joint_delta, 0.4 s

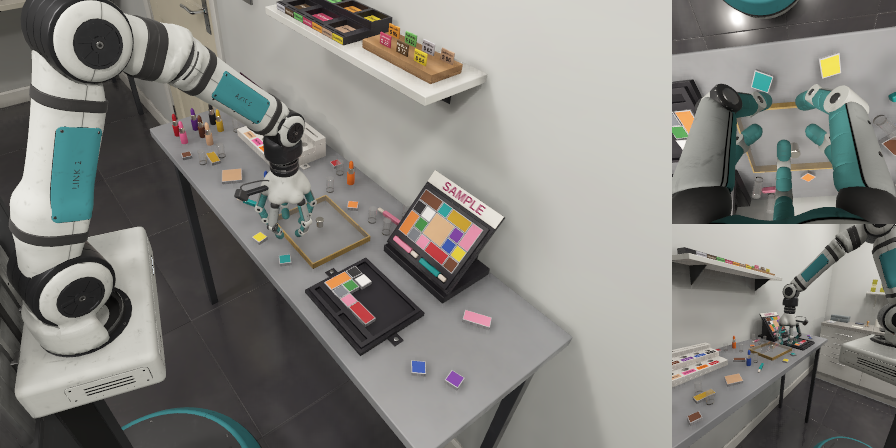R joints -27 17 119 1 45 -19, 457 209 81, -2 0 -100, 70 72 -1, 53, tips 0 -34 147, 32 -11 146, 20 27 147, -20 28 147, -33 -11 147. Torso joints 662. Base. Camera 278 -606 826, 25 70 -67, 94 -34 0

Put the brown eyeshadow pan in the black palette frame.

R381529458506510506501t500500500i500500500m500500500r500501499l500500500 B500500500
